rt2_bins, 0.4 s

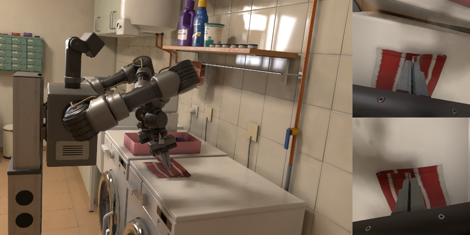R 443 -98 905, 32 0 -95, -95 -1 -32, 2. L 442 85 900, 31 0 -95, 95 1 31, 3. Base. Camera -46 -1429 1375, 35 92 -18, 94 -34 8

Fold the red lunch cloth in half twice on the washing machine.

0 110 127 114 128 123 128 255 115 128 116 128 123 128 242 128 128 128
